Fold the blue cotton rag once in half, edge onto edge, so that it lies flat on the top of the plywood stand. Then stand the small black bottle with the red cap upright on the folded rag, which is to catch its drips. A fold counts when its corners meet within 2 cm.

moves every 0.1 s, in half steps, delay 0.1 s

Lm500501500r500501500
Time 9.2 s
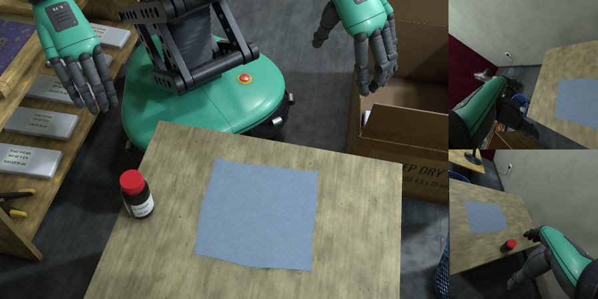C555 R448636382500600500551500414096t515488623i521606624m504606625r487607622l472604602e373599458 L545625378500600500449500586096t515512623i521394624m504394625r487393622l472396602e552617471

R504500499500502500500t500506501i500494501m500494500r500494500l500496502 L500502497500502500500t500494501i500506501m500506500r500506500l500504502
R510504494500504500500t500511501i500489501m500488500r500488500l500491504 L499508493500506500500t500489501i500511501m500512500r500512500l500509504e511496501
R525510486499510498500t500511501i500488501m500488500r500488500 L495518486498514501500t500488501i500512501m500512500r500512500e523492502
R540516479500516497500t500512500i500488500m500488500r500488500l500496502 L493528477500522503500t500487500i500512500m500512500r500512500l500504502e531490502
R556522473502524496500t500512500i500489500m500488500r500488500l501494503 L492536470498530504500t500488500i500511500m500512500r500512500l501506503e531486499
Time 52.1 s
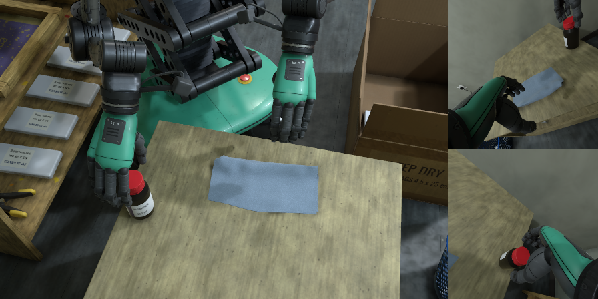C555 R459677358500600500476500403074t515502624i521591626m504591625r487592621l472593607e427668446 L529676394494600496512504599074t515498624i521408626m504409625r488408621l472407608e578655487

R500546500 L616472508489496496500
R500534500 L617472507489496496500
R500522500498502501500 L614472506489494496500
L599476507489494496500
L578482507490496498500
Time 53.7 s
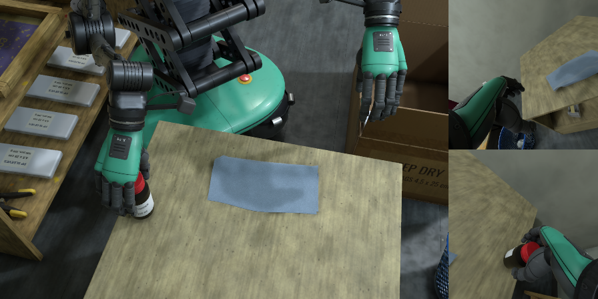C555 R459686358500600500475500403059t515510624i521586626m504584626r487584621l473580609e427668451 L566667396498598483507517598074t515498624i521408626m504409625r488408621l472407608e595644506

Rt500504500i500496500m500495500r500495500l500495500
Rt500504500i500496500m500495500r500495500
Rt500504500i500496500m500495500r500495500l500496500
Rt500504500i500495500m500494500r500495500l500495500
Rt500499500i500495500m500500499r500495500l500495500
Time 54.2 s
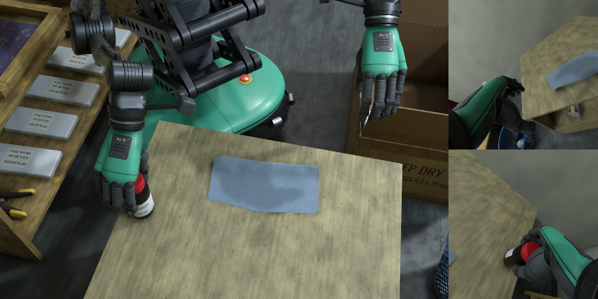C555 R459686358500600500475500403048t515515624i521579626m504578626r487576621l473574609e427668451 L566667396498598483507517598074t515498624i521408626m504409625r488408621l472407608e595644506

Ri500494500m500500499r500495500l500495500
Ri500494500r500495500l500495500
Rt500502500i500499500r500499500l500503500
Rt501512499i500497499m500498500l500505500
Rt501520497i500493498m500496499
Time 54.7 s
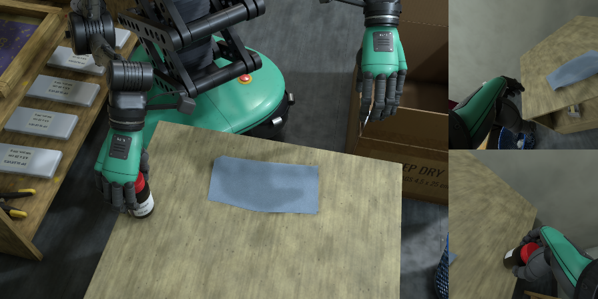C555 R459686358500600500475500403047t515514624i521574626m504577625r487570621l472570609e427668451 L566667396498598483507517598074t515498624i521408626m504409625r488408621l472407608e595644506

Rt501523496i500488498m500494499
Rt501520496i500487498
R500496500t501521495i499486497m500491498r500498500l500499500
R500492500t501521496i499486497
R500482500
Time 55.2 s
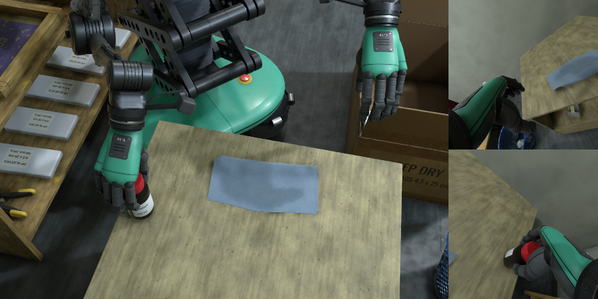C555 R459686359500600500475500403043t516518624i521575626m504577625r487571621l472572609e427668451 L566667396498598483507517598074t515498624i521408626m504409625r488408621l472407608e595644506

R498470501r500497499
R498462501
R500460500
R500468500
hold
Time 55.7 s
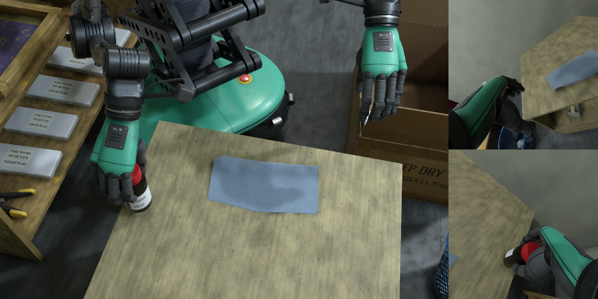C555 R459678358500600500475500403043t516517624i521574625m504577625r487569621l472572609e427668448 L566667396498598483507517598074t515498624i521408626m504409625r488408621l472407608e595644506

hold
hold
R522498504500496500500e500500494
R549496510500490500500e508500488
R581494517500486500500
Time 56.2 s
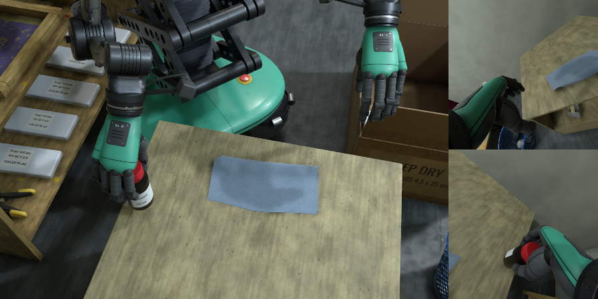C555 R460677359500600500476500403043t516517624i521574625m504576625r487569621l472572609e428668447 L566667396498598483507517598074t515498624i521408626m504409625r488408621l472407608e595644506

R602492520500482500500
R615492522500480500500t500522495r501499500e527500464
R615492522500480500500e522496455
R612494522502480499500e533496458
R613492523502480499500e538494456
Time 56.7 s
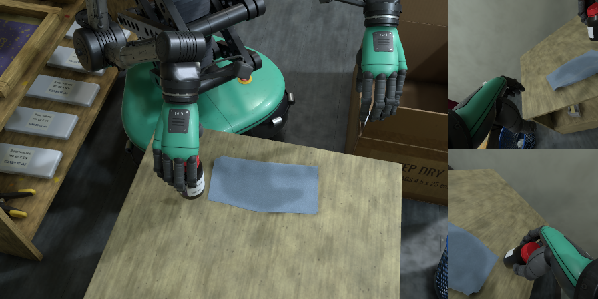C555 R488676364499600499492499400043t516517624i521574625m504577625r488569621l472572609e434668440 L566667396498598483507517598074t515498624i521408626m504409625r488408621l472407608e595644506

R613492523502480499500e540490452
R612492522499482498500e539486447
R599504520499484498500e534486457
R581516517500488500500e530492474
R553534509502492499500e516498494
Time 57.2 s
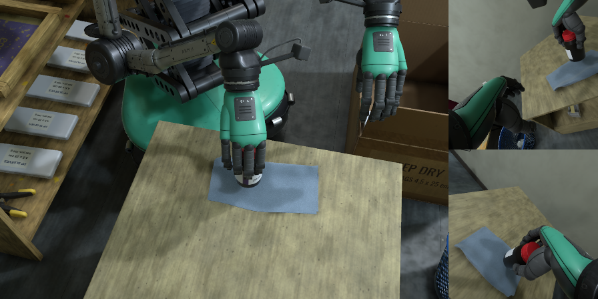C555 R515676370499600499508499400043t516517624i521574625m504577625r488569621l472572609e444666428 L566667396498598483507517598074t515498624i521408626m504409625r488408621l472407608e595644506

R531542505e500500500
R513540502e489500502
R503528500e489502502
R500518500
R500512500
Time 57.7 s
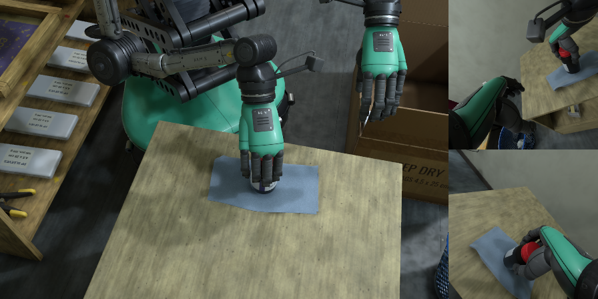C555 R520685371500600500510500401043t516517624i521574625m504577625r488569621l472572609e445665427 L566667396498598483507517598074t515498624i521408626m504409625r488408621l472407608e595644506

R500506500
L500498500
Rt499522495m501492498r500498500
hold
hold
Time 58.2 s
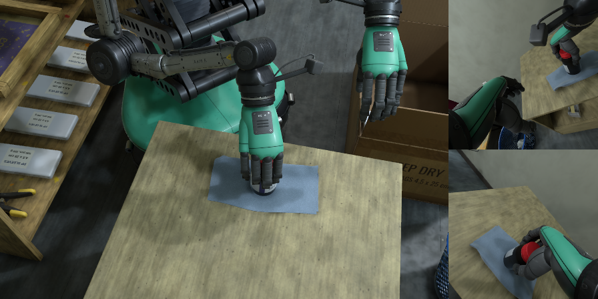C555 R521686371500600500510500401043t515517624i521574625m504577625r488569621l472572609e444666428 L566667396498598483507517598074t515498624i521408626m504409625r488408621l472407608e595644506

R500502500
R500504500
hold
R498504501
hold
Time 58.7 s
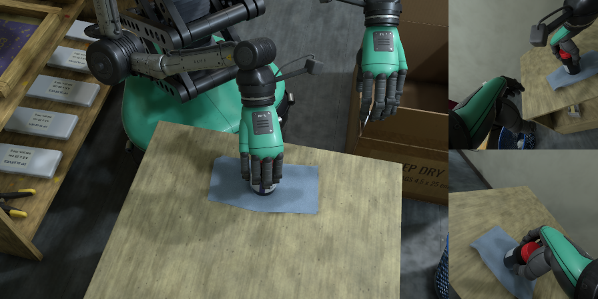C555 R521686371500600500510500401043t515517624i521574625m504576625r488569622l472572609e444666428 L566667396498598483507517598074t515498624i521408626m504409625r488408621l472407608e595644506

hold
Rt500517497i500490498m500494499
Rt500506500i500497500m500498500r500499500
Rt500499500i500501500m500501500r500501500l500501500
Rt500499500i500501500r500502500l500502500
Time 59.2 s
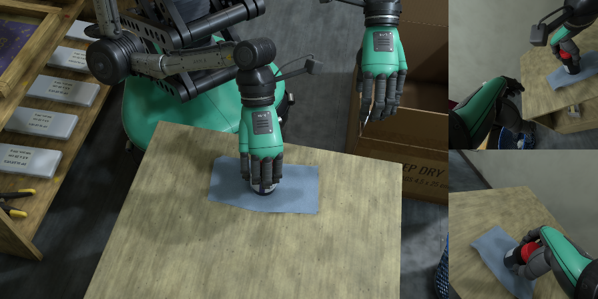C555 R521686371500600500510500401044t515516625i521574626m504577625r488569622l472572609e444666428 L566667396498598483507517598074t515498624i521408626m504409625r488408621l472407608e595644506

Rt500499500i500502500m500502500r500503500l500503500
R500502500t500498500i500502500m500503500r500503500l500503500
Rt500495500i500507500m500506500r500507500l500507500
Rt500491500i500511500m500510500r500516500l500516499
Rt500489500i500513500m500512500r500517500l501515499
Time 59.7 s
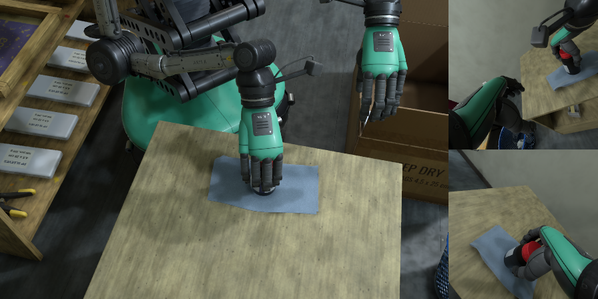C555 R520687371500600500510500401055t515511625i521580626m504583625r488576622l472579610e444666428 L566667396498598483507517598074t515498624i521408626m504409625r488408621l472407608e595644506

Rm500507500r500512500
Rt500496500
Rl500502499
R500496500
R500482500
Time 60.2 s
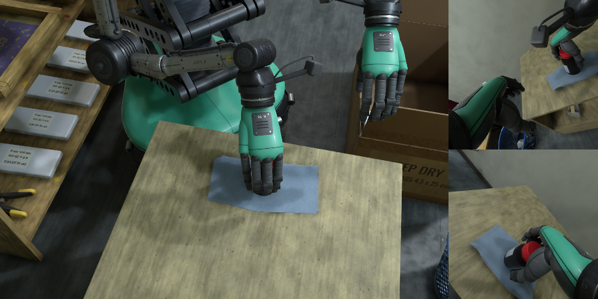C555 R520687371500600500510500401074t515502625i521591626m504591625r488591622l473591608e444666428 L566667396498598483507517598074t515498624i521408626m504409625r488408621l472407608e595644506

R498464501
R498442501l499503499
R498426504
R491420508
R478424514
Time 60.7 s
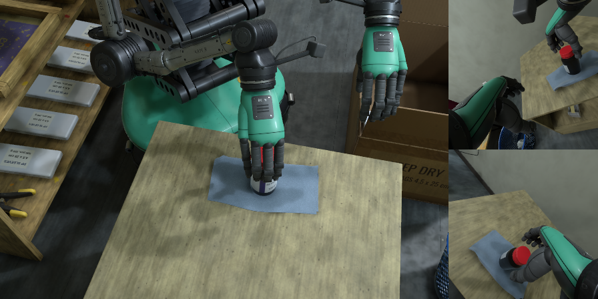C555 R520674371500600500510500401074t515502625i521591626m504591625r488591622l473592608e447665425 L566667396498598483507517598074t515498624i521408626m504409625r488408621l472407608e595644506

R456434525
R439442537
R430450542
R435452541500498500500e513522560
R442462537
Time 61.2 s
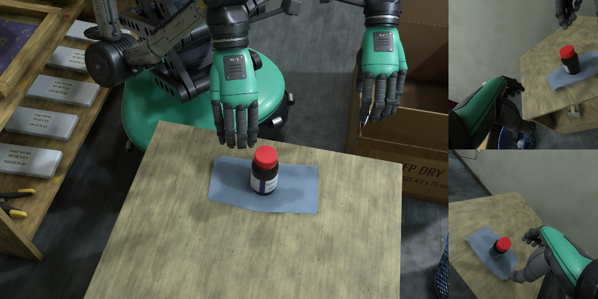C555 R508659378501600499510499401074t515502625i521591626m504591625r488591622l473592608e444664424 L566667396498598483507517598074t515498624i521408626m504409625r488408621l472407608e595644506

R453470531
R469482519
hold
R496500501
hold
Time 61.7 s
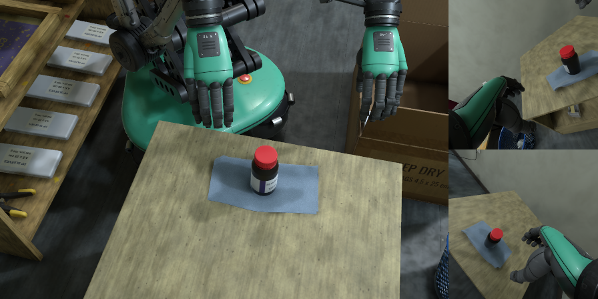C555 R499653383501600499510499401074t515502625i521591626m504591625r488591622l473592608e453669441 L566667396498598483507517598074t515498624i521408626m504409625r488408621l472407608e595644506

hold
hold
hold
hold
hold
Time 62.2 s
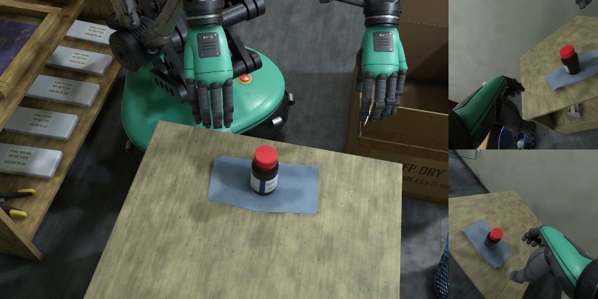C555 R499653383500600500510500401074t515502625i521591626m504591625r488591622l473592608e453669441 L566667396498598483507517598074t515498624i521408626m504409625r488408621l472407608e595644506

hold
hold
hold
hold
hold
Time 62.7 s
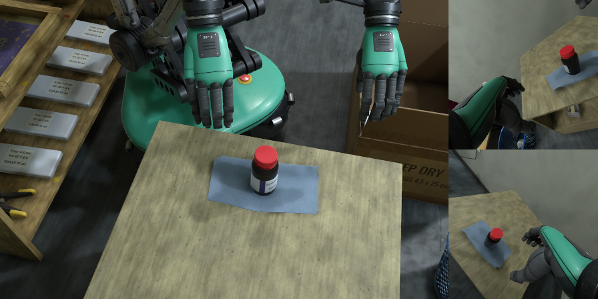C555 R499653383500600500510500401074t515502625i521591626m504591625r488591622l473592608e453669441 L566667396498598483507517598074t515498624i521408626m504409625r488408621l472407608e595644506

done
